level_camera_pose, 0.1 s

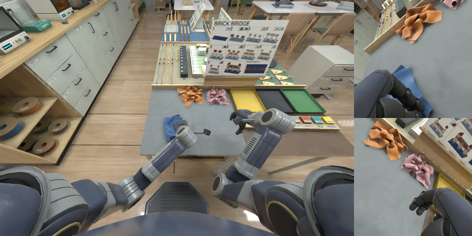R 302 521 325, -1 100 0, 0 0 100, 70, tips 15 4 124, 24 89 125, 6 89 125, -10 40 66, -21 39 60. L 35 625 340, -2 100 7, 12 8 -99, 0, tips 15 -40 125, 24 -48 125, 7 -51 126, -10 -40 60, -21 -40 54. Base. Head 0 54. Camera 645, 0 81 58, 100 0 0
R576630331499600500500500600070t500500500i500500500m500500500r500500500l500500500 L509656335498600507512508401000t500500500i500500500m500500500r500500500l500500500 B500500500 E500500

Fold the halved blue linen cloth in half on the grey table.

R576630331500600500500500600070i500501500 L509654335497599514513515402000t502482493i497507497m499510495r500499497l500500499
